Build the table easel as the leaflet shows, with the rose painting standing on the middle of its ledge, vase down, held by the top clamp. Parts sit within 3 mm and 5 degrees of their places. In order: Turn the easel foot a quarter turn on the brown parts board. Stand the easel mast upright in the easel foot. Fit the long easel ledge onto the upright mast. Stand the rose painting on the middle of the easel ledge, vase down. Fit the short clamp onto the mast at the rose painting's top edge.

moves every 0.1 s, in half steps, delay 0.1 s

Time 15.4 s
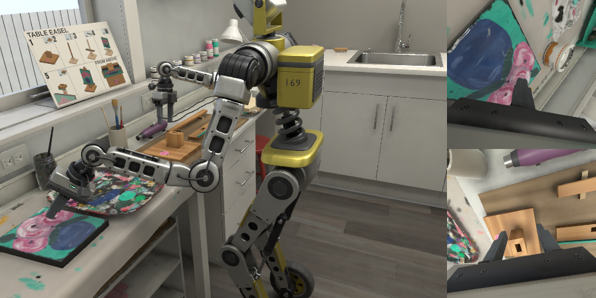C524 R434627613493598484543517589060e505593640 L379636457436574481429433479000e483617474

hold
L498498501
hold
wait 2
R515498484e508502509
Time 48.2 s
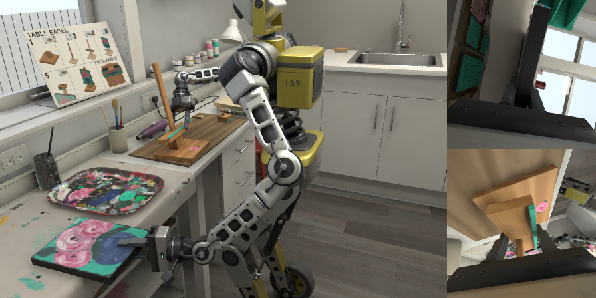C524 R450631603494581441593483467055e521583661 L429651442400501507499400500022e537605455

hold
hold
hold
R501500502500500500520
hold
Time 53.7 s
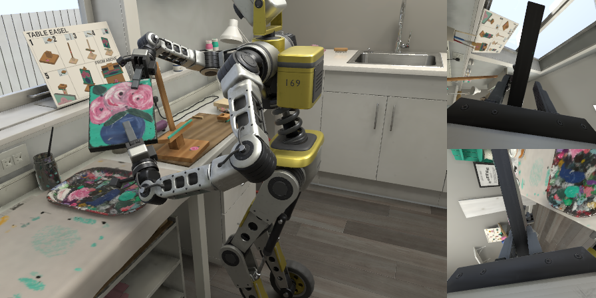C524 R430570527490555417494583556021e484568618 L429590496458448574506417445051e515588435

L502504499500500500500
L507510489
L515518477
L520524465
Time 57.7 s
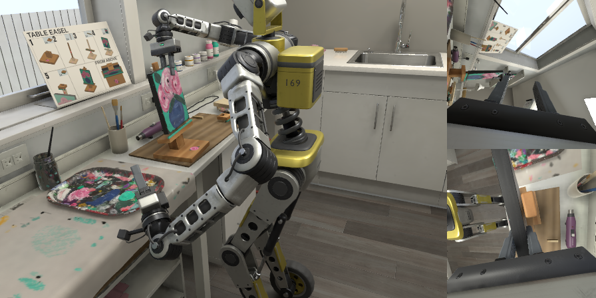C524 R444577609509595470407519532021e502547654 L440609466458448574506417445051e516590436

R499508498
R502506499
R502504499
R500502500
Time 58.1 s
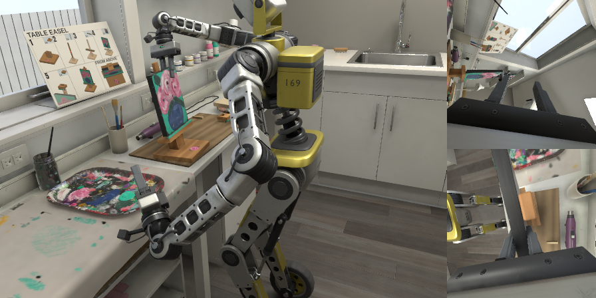C524 R444579608508595470407518532021e503548654 L440609466458448574506417445051e516590436

R500500500
hold
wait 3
R501498502
R501500502
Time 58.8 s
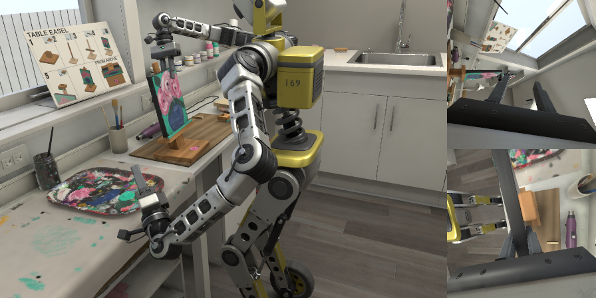C524 R444580608508595470407518532021e503548655 L440609466458448574506417445051e516590436

R501502502
hold
R502500499500500500524
hold
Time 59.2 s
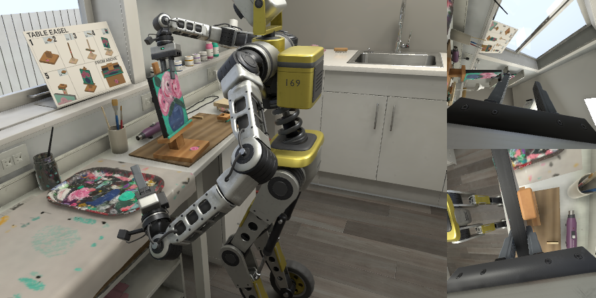C524 R444580609508595470407518532024e503548655 L440609466458448574506417445051e516590436

hold
hold
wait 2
R500498503
R500484506
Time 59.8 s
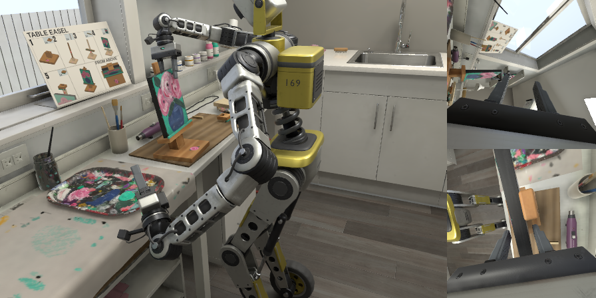C524 R444580609508595469407518532045e503548655 L440609466458448574506417445051e516590436

R499466511
R497452518498504501500
R498450525497510500500
R504460536496522501500
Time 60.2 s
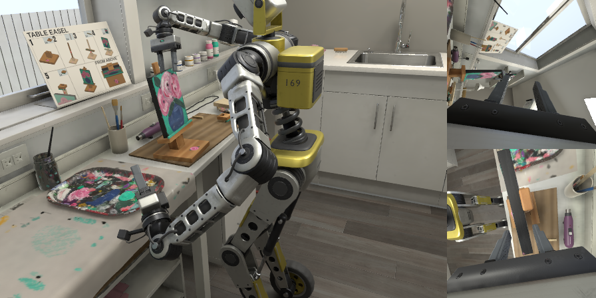C524 R444572612506595469408518534045e503545655 L440609466458448574506417445051e516590436

R512476545494536502500
R521496553492552499500
R530516556489564496530
R537528555486566493500
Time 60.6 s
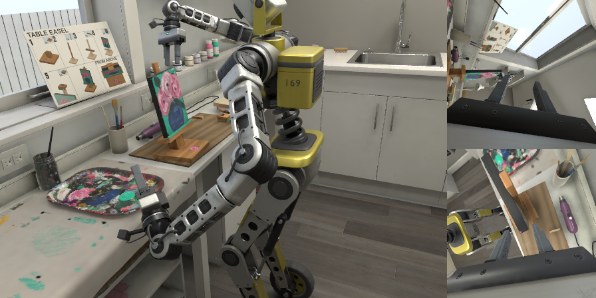C524 R447569622495593463423520561048e511544662 L440609466458448574506417445051e516590436

R541536552487566490500
R543542547489566483500
R543548547489566478500
R543554547488564473500
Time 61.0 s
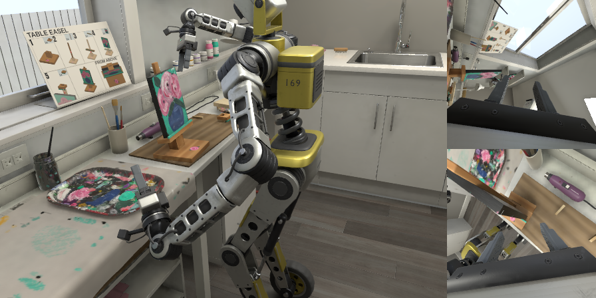C524 R457578635484590460471534589075e533552673 L440609466458448574506417445051e516590436

R543558547490562469500
R540562547493560467500e546508511
R536564548494558465500e538506507
R534564550496558464500
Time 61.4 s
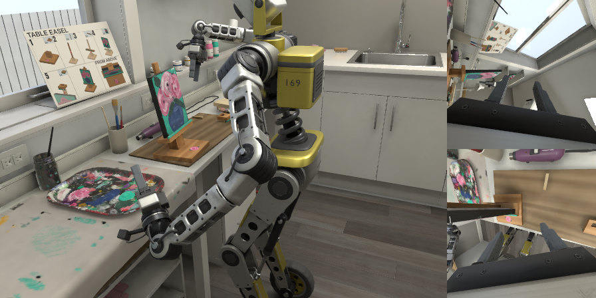C524 R466592645487591461523541588075e544554676 L440609466458448574506417445051e516590436

R534566552496560464500
R533566554497560466500
R533564554498562467500
R534562552500562469500
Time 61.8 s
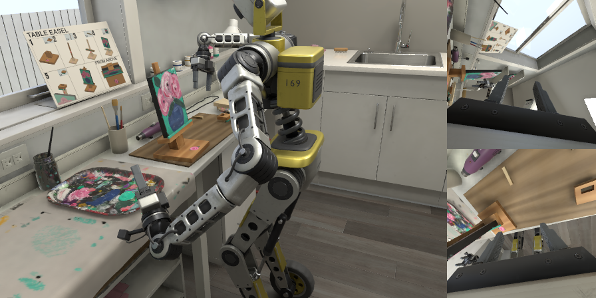C524 R473605655494592462565532569075e548557676 L440609466458448574506417445051e516590436

R535560554501564470500
R538558554501564473500
R540556553503566476500
R543556553505568478500
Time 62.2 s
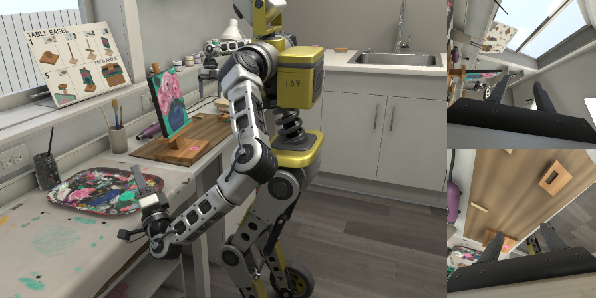C524 R481618667496594465595515528075e553559677 L440609466458448574506417445051e516590436

R544554552506568482500
R544552552507566486500
R543548547507560489500
R535542541506550492500
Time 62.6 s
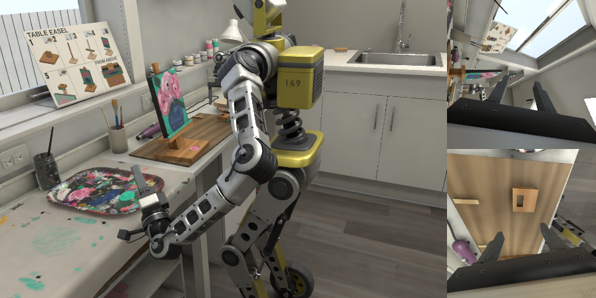C524 R492631680491596473596501473075e564560676 L440609466458448574506417445051e516590436

R527534532506538495500
R514518517503520497500
R504504505500506500500
hold
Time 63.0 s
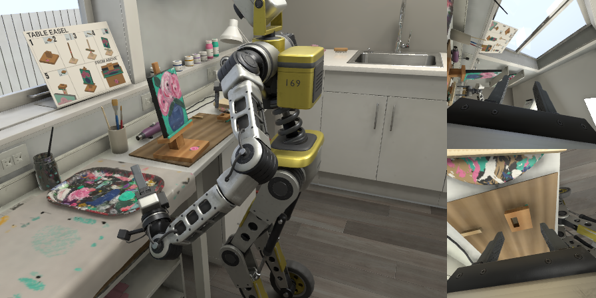C524 R495636684489597477590499455075e567560676 L440609466458448574506417445051e516590436

hold
R499514498
R497530500
R497542500
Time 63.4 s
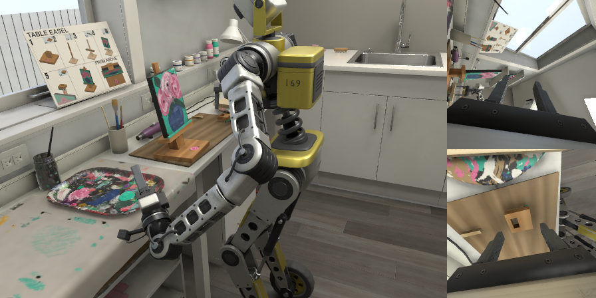C524 R495639684489597477590499456075e566561676 L440609466458448574506417445051e516590436

R500546500e483506501
R502538499
R498522501501500502500
R500512500
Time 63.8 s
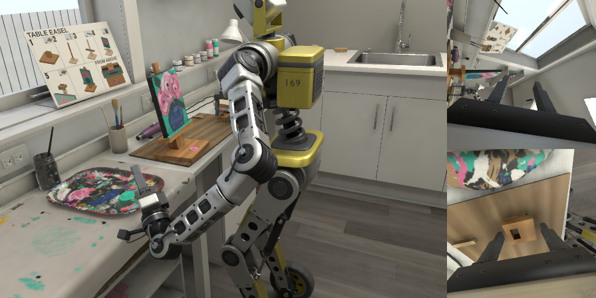C524 R495647684489597477590500456075e563563676 L440609466458448574506417445051e516590436

hold
hold
R500500500500500500460
R500500500500500500460
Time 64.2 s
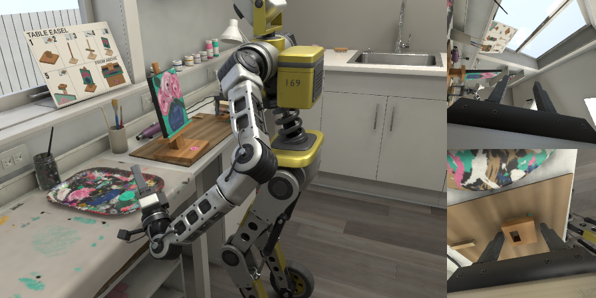C524 R495648684489597477590500456058e563563676 L440609466458448574506417445051e516590436

R500500500500500500460
R500500500500500500490
R500500500500500500490
R500500500500500500490
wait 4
R500484500
R499466498
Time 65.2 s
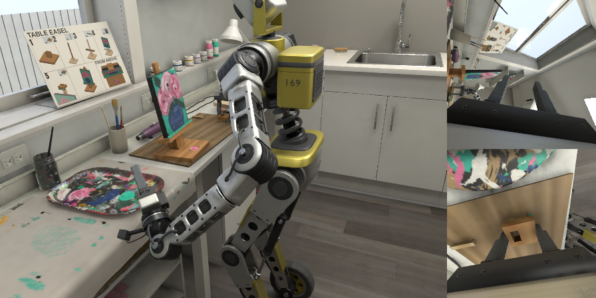C524 R495646684489597477590500456054e563563676 L440609466458448574506417445051e516590436

R493448495
R485436492497498500500
R470426481496498501500
R454422471493498501500
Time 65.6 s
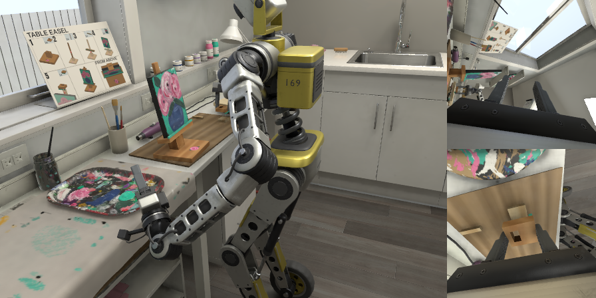C524 R491633682488596475590500457054e565560676 L440609466458448574506417445051e516590436

R438422461490496501500
R428426456488496502500
R422428451490496501500
R419430451492496499500
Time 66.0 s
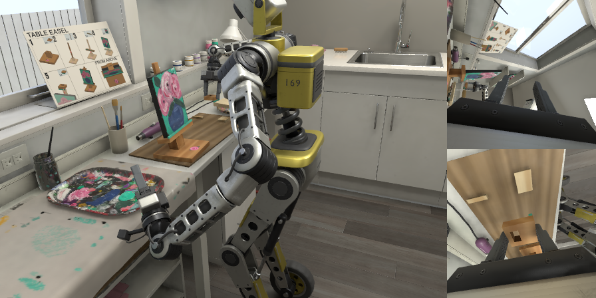C524 R476616673489594468591497459054e553558677 L440609466458448574506417445051e516590436

R422430451492496499500
R424428451493498498500
R427426452495498497500
R430424452e427468479
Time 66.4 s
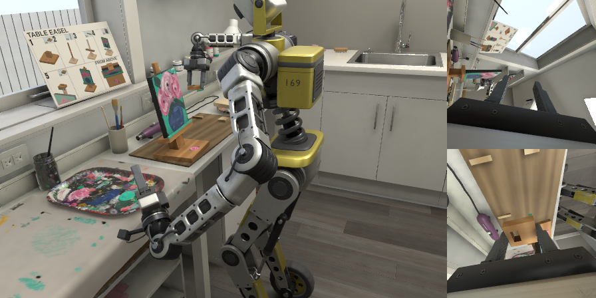C524 R459600662491592463592493462054e536555674 L440609466458448574506417445051e516590436

R436424449499500498500e432462476
R439422447497500497500
R442420441499500496500
R447420438502500496500
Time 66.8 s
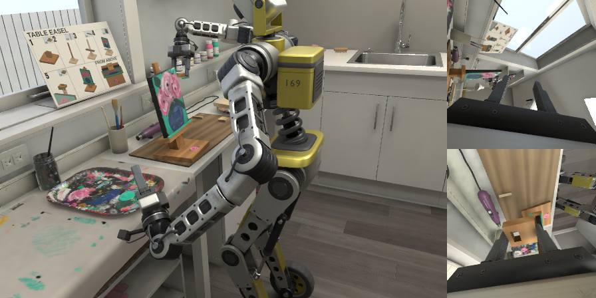C524 R447585652493592462592491462054e524548670 L440609466458448574506417445051e516590436

R454422431502498496500
R459424427502498496500
R464428420503498495500
R470434412505496496500
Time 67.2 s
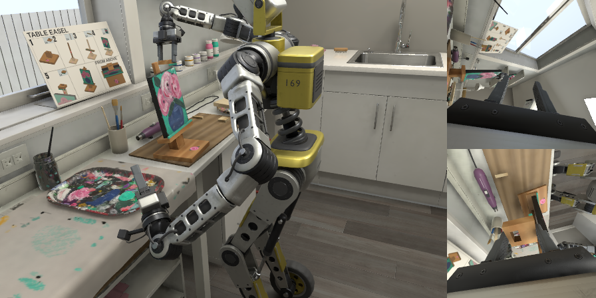C524 R437565634498593464592488463054e507537656 L440609466458448574506417445051e516590436

R478444406505494496500
R482452402505494493500
R488468403505496493500
R496486409505496493500
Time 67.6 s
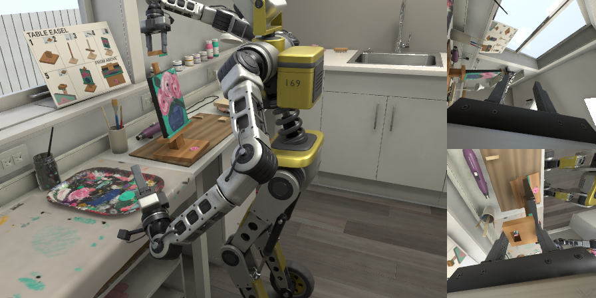C524 R433555612503595468593485466054e497529642 L440609466458448574506417445051e516590436

R502504428503496495500
R506516448503496495500
R505524472
R504522486
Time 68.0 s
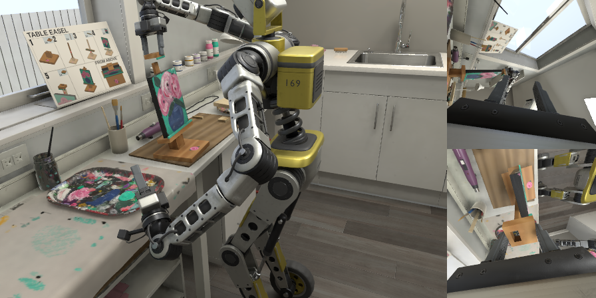C524 R434558600508595470593482468054e494529637 L440609466458448574506417445051e516590436

R503514497499500498500
hold
hold
hold
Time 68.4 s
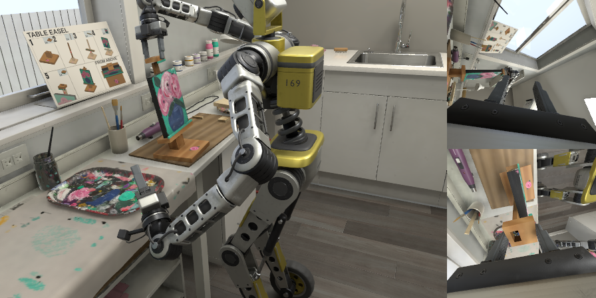C524 R434560600508595470593482468054e494531638 L440609466458448574506417445051e516590436

R501500502
R504500502502500499500
R504502502
R504506502
R503510500
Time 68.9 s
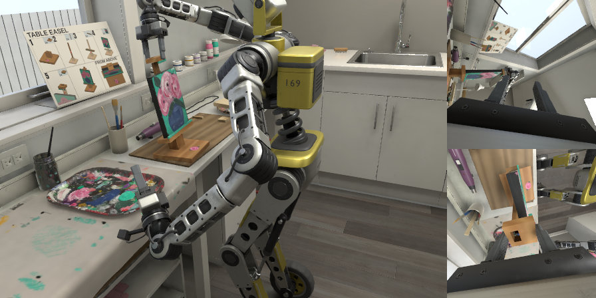C524 R435560600509595471593481468054e495531639 L440609466458448574506417445051e516590436

R503510500
R503510500
R503510500
R502510499
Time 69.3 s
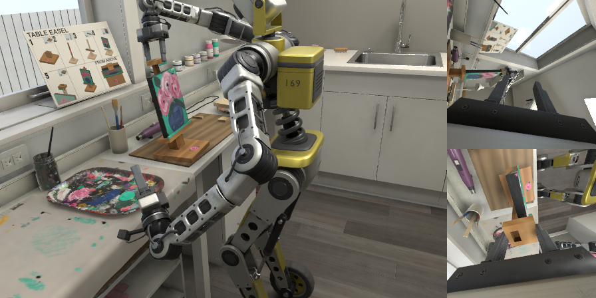C524 R435562600509595471593481468054e495532640 L440609466458448574506417445051e516590436

R502512499
R502512499
R503510500
R503510500
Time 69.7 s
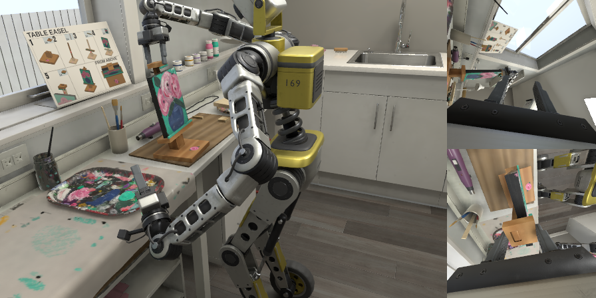C524 R436565600509595471593481468054e495533641 L440609466458448574506417445051e516590436

R503510500
R502510499
R502510499
R502510499
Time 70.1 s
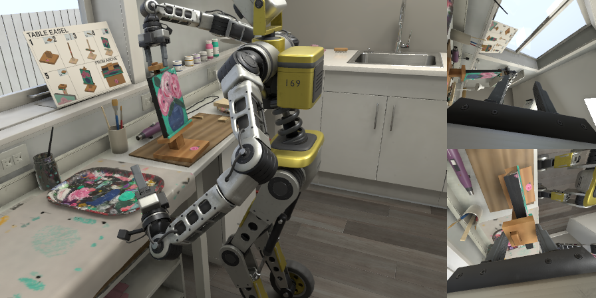C524 R436567599509595471593481468054e496534642 L440609466458448574506417445051e516590436

R502510499
R503510500
R503510500
R503510500
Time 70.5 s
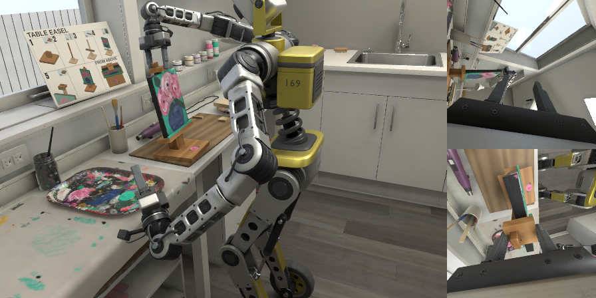C524 R437570599509595470593481468054e496536643 L440609466458448574506417445051e516590436

R502510499
R500508500
R500500500500500500500
hold
hold
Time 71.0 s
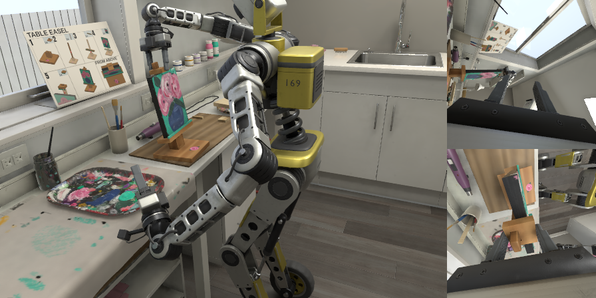C524 R437570599509595470593482468054e496536644 L440609466458448574506417445051e516590436

hold
hold
hold
R500500500500500500522
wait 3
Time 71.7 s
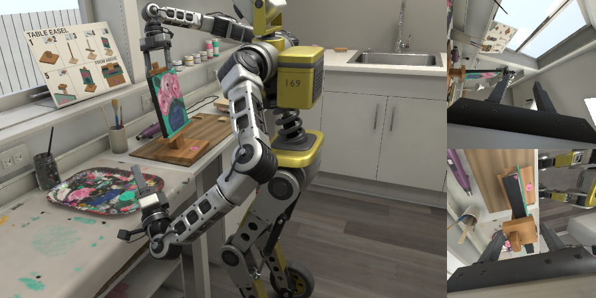C524 R437570599509595470593482468076e496536644 L440609466458448574506417445051e516590436

hold
R498488504
R497474508
R495460512
R496450517498502501500
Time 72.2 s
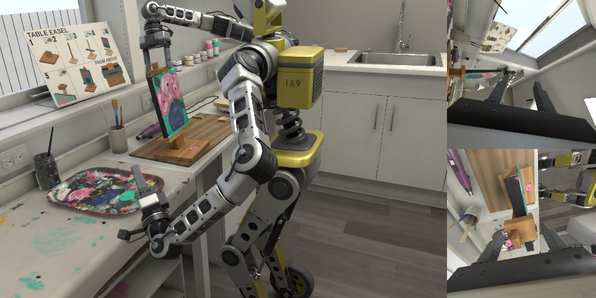C524 R436568600509595470593482468076e496535643 L440609466458448574506417445051e516590436

R500456521497504508500
R505472525496506517500
R522492529494508521500
R542510530491508521500
